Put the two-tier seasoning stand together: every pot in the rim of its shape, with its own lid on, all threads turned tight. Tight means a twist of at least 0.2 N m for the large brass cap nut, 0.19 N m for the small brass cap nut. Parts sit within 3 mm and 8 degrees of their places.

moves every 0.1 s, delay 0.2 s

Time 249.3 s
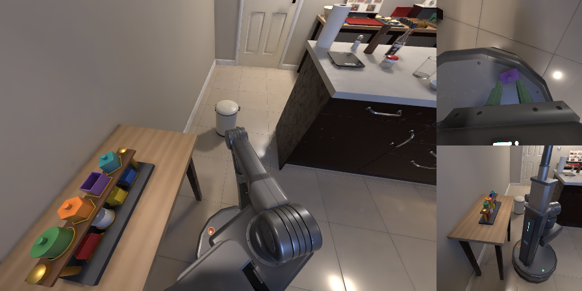C553 R552764307500600500597500522030e521640364 E554552

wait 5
R500509500
R500518500
R501519500
R501514500
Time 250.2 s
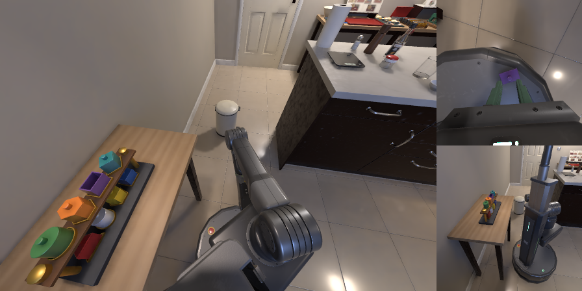C553 R552766307500600500597500522030e521643364 E554552

R500511500
R500509499
R500505500
hold
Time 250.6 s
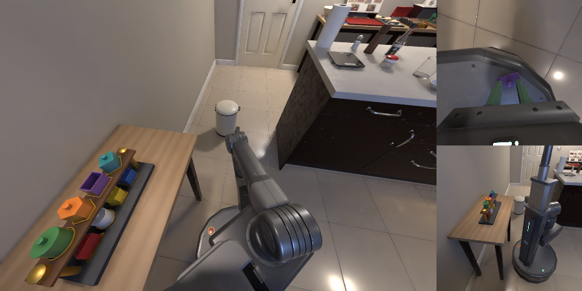C553 R552772307500600500597500522030e522647363 E554552

hold
R500500499500500500470
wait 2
R500499500
hold
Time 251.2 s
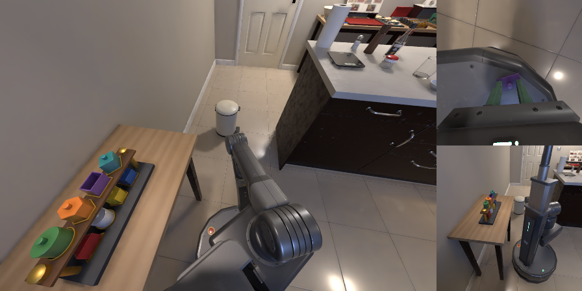C553 R552773307500600500597500522030e522647362 E554552

hold
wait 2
R500497500
R500493500
R500489500
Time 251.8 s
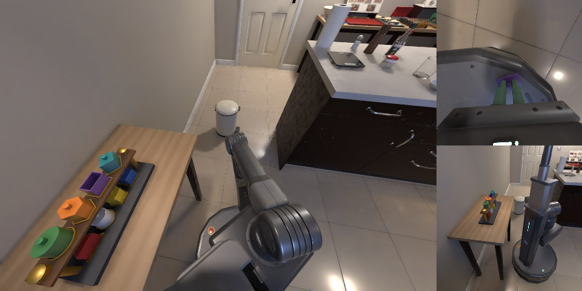C553 R552773307500600500597500522012e522647363 E554552

R501486501
R501484506
R502482513
R504485525
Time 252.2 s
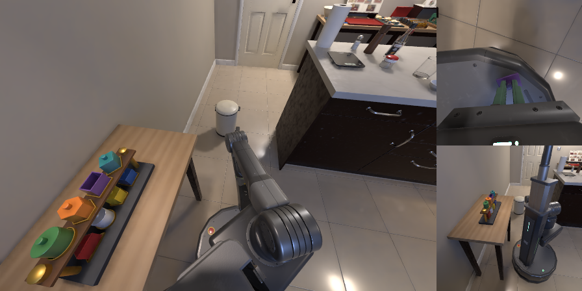C553 R552768307500600500597500522012e522642364 E554552

R505488534
R506486544
R507481552
R508475553
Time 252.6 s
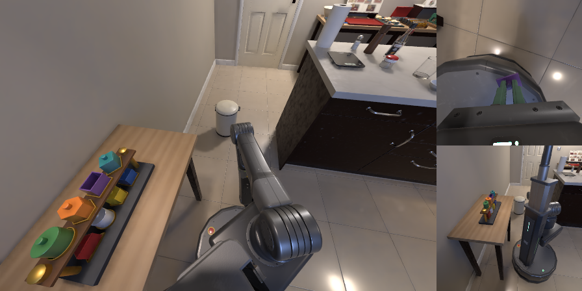C553 R554762319500600500597500522012e531626369 E554552

R508470551
R507462545
R505456538
R504450530
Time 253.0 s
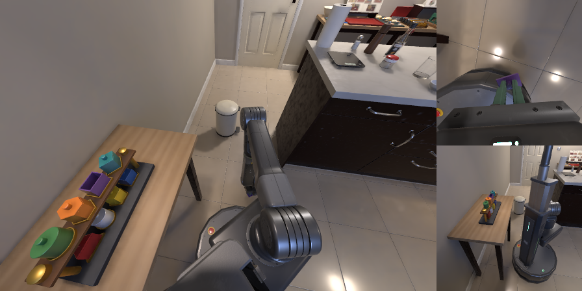C553 R557751341500600500597500522012e539603369 E554552

R503446524
R503443518
R502442514
R502442511
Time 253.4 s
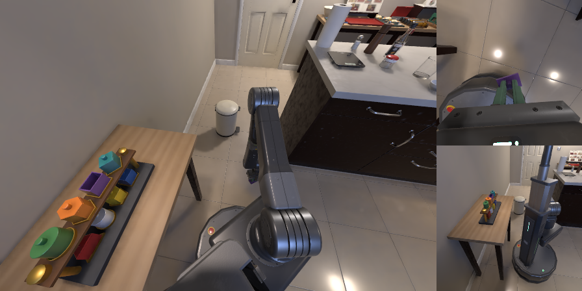C553 R559729354500600500597500522012e542576363 E554552

R501441508
R501441505
R501441504
R501441503
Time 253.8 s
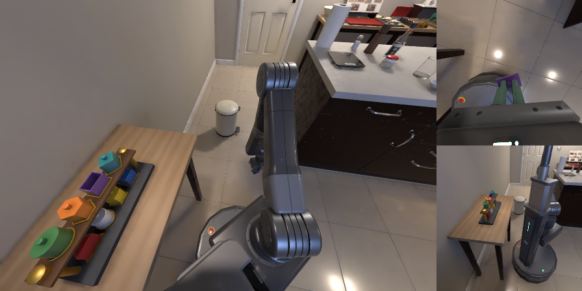C553 R559704358500600500597500522012e543551349 E554552

R500440502
R500440501
R500440500
R500441500
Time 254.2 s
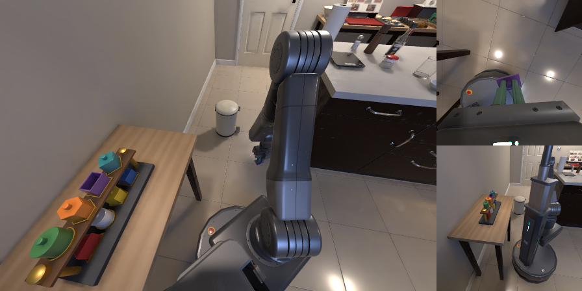C553 R559678360500600500597500522012e544530329 E554552

R500441499
R500440499
R500440499
R500441499
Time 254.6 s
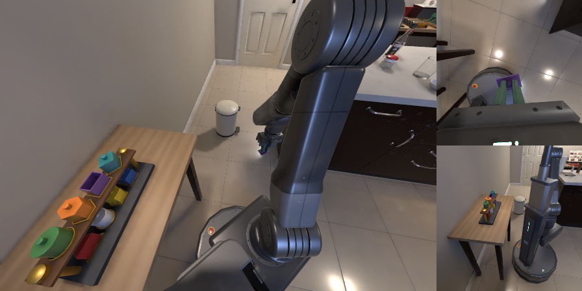C553 R559652360500600500597500522012e545516306 E554552

R500441499
R500440498
R500440498
R500441498
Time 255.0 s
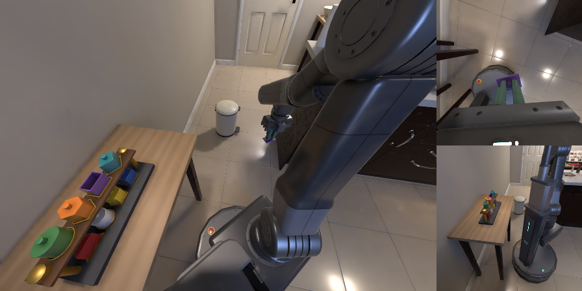C553 R559627359500600500597500522012e546510286 E554552

R500441498
R500443498
R500447499
R500459499
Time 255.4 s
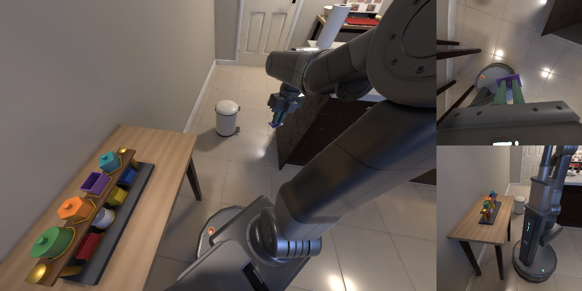C553 R559601358500600500597500522012e546507272 E554552

R500472499
R500486499
hold
hold
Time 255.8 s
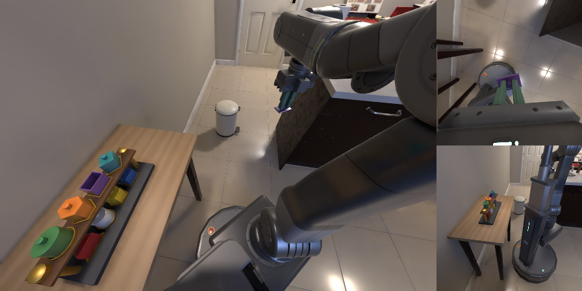C553 R559585358500600500597500522012e546507268 E554552

hold
hold
R501500500
hold
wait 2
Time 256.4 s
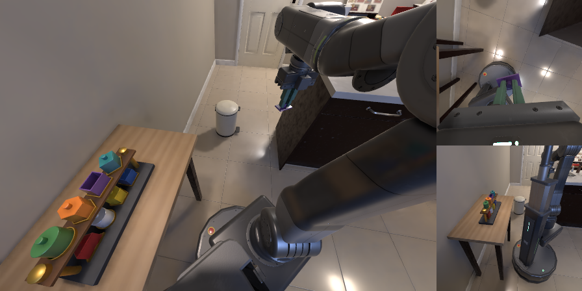C553 R559585358500600500597500522012e546507269 E554552

B500500501
B500500508
B500500518
B500500528
B500500536
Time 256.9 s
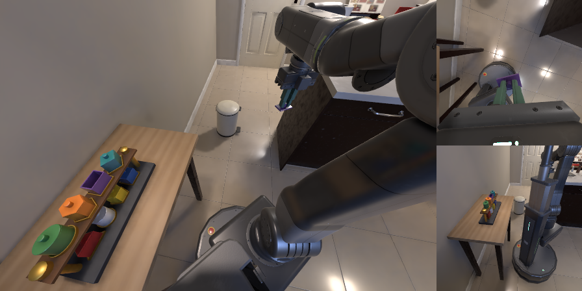C553 R559585358500600500597500522012e546507269 E554552

B500500545
B500500553
B500500561
B500500567
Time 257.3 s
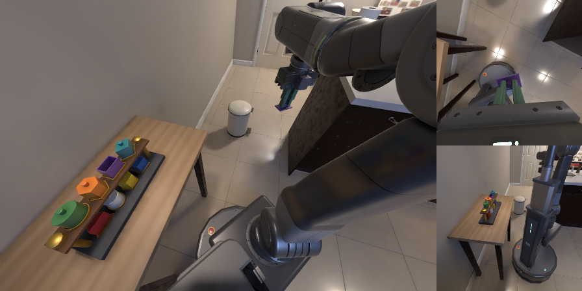C553 R559585358500600500597500522012e546507269 E554552

B500500572
B500500576
B500500579
B500500582
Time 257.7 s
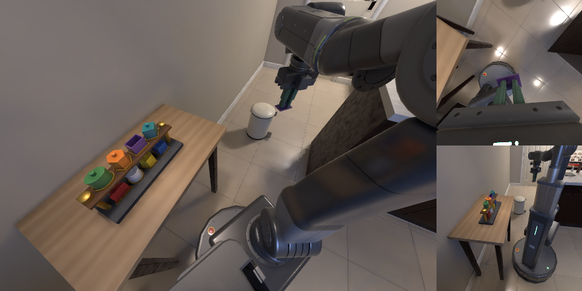C553 R559585358500600500597500522012e546507269 E554552

B500500583
B500500582
B500500581
B500500579
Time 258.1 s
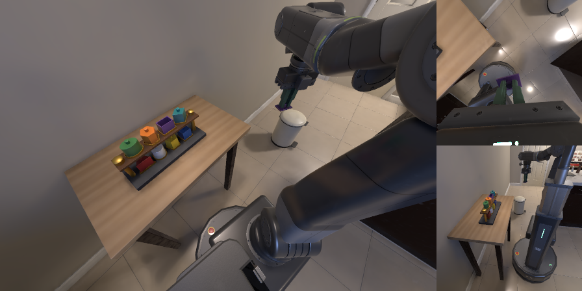C553 R559585358500600500597500522012e546507269 E554552

B500500575
B500500570
B500500564
B500500558
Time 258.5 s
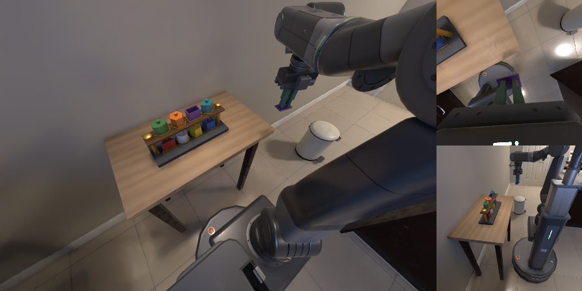C553 R559585358500600500597500522012e546507269 E554552

R501500499 B500500551
B500500542
B500500533
B500500525
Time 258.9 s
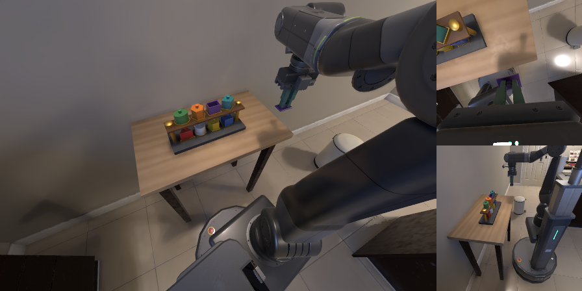C553 R559585358500600500597500522012e546507269 E554552

B500500515
B500500506
hold
hold
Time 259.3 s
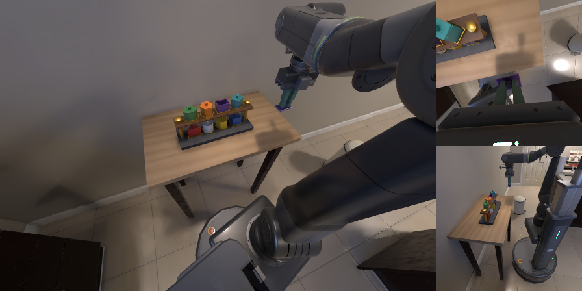C553 R559585358500600500597500522012e546507269 E554552

R493495501
R484492504
R468492509
R455496514500501500500
R447498516
